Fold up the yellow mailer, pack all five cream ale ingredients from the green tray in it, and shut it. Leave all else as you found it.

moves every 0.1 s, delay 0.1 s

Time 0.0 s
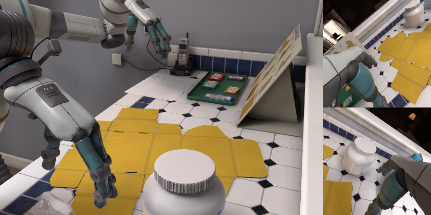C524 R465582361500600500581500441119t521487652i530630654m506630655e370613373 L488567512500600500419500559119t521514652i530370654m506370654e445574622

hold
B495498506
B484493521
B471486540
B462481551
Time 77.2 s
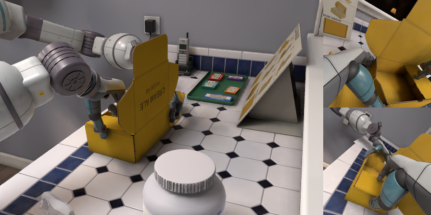C524 R470598439505599509551489585030t521522653i522591654m509554590e364570352 L492606480463556426408491539119t521522646i529363649m506365651e421587624

R502508503489500506500t501508499m500500496
Rt501504500i500501501m500500496 Lt500496502i499508503m500502501
Rt500502500i499503501m500500496
Rt500501500i499504500
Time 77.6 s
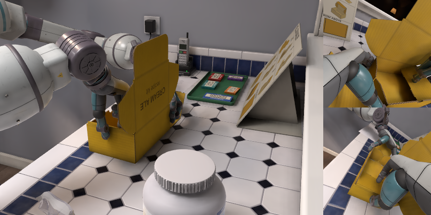C524 R470599439500600500551500586027t521523653i522588654m509554585e368566354 L492606480463556426408491539119t521523646i529362649m506364651e421587624

Ri499504500m500501500
Rt501500500i500503500m500500502
Ri500502500m500500504
Ri500502500m500500504 L500500500
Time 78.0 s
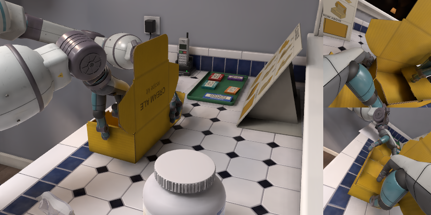C524 R470600439500600500551500586031t521522653i522593654m509554586e368566354 L492606481463556426409491539119t521523647i530362649m506364651e421587624

hold
Rm500500502
Rt500501500i500499500
Rt500502500m500500501 Li499507502
R499503498500499500500t500507500i500494500 Lt500499500i500503501m500501500
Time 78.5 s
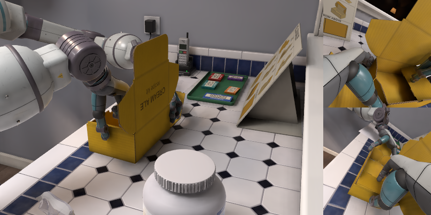C524 R470600439500600500551500586031t522522653i522594654m509554589e368566354 L492606481463556426409491539119t521523647i530362649m506364651e421587624

R498505495500497500500t501514498i502487498m500500497 Lt500501500i500499500m500499500
R498506493500497500500t501516498i502485498m500500496
R498506492500497500500t500511498i501491498m500500496 Lt500501499i500500499m500499499
R498507493500496501500t500512498i501491499m500500496 Li500500499m500499499
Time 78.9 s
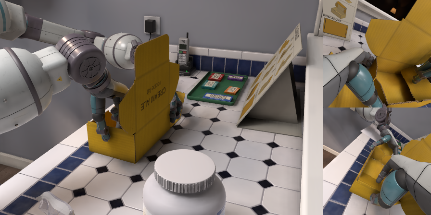C524 R469601436500600500548500588014t523534652i523582653m509555586e366568353 L492606481463556426408491539119t520525646i530360648m506363651e421587624

R498507493499496501500t500511498i501490499m500500496 Lt499502498i500499498m500497498
R498505496t500510498i501489498m500500496 Lt501505496i500496496m500492494
R499502498t500509498i502487497m500501497 Lt501506496i500496496m500492494
Rt501510498i502486496m500501498 Lt500503497i500497498m500496497
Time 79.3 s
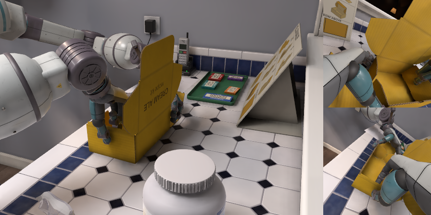C524 R468603435500600499545501590006t522540651i523579653m509555581e366568353 L492606481463556426408491539119t521529643i530357645m506357647e421587624

Rm500501498 Lt500499500i500499500
R500502500t501511498i502486497 Li500501501
Ri502486496 Lt500500501i500501501
R500503500t501511497i502485496
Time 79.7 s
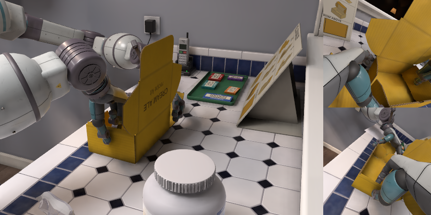C524 R468603435500600499545501589005t522541651i524578654m509556579e366568353 L492606481463556426408491539119t521529642i530355644m506355645e421587624

Rt501512497i502484496
hold
hold
R500504500
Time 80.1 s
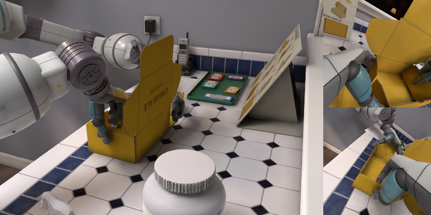C524 R468603434500600499545501589005t522541652i524577654m509556579e366568353 L492606481463556426408491539119t521529643i530356644m506355645e421587624

hold
R500507500
R500510500
R500513500
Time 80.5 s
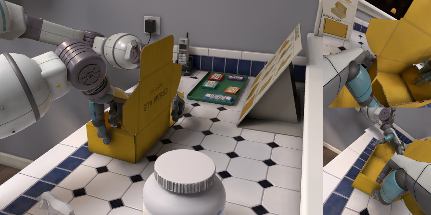C524 R468604434500600499545501589004t522541652i524576654m509556579e366569353 L492606481463556426408491539119t521529643i530356644m506355645e421587624

R500514500
R500515501t502513496i502489496
R500516501t502515496i501490497
R500517502t501515496i502490497
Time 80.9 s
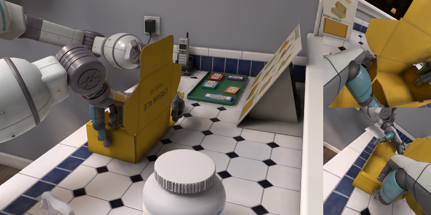C524 R468606434500600499545501589001t522542652i525571652m509556578e366570353 L492606480463556426408491539119t521529643i530356644m506355645e421587624

R501519502
R500522502
R500524502
hold
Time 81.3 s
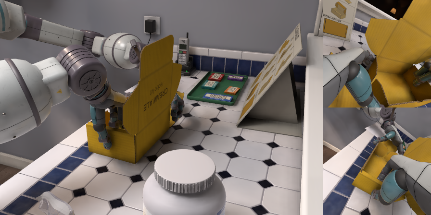C524 R469607435501600498545502589001t522540652i526566651m509556575e366570354 L491606481463556426408492539119t521529643i530356644m506355645e421587624

R500522503 L503502499
R500521503i500497499
hold
hold
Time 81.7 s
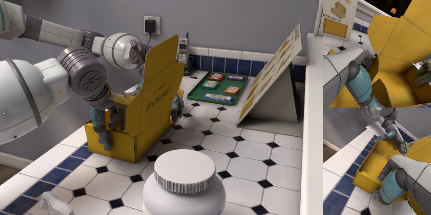C524 R469607435500600497545502590000t522539653i526564651m509556574e366570354 L491606480463556426408491539119t521530643i530355644m506355645e421587624

Lt501498500
R503502500500500500500
hold
Rt501519495i501494498
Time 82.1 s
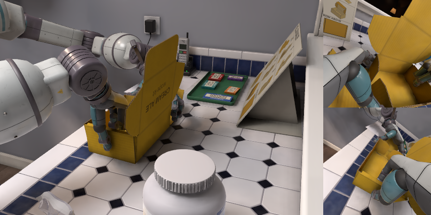C524 R469607434500600496544504590000t522541653i525566651m509556576e367570354 L492606481463556426408491539119t521528643i530354644m506355645e421587624

Rt501518495i501492498 Li500502501
R500504500
Li500503501
Ri502492496 Lt502500500
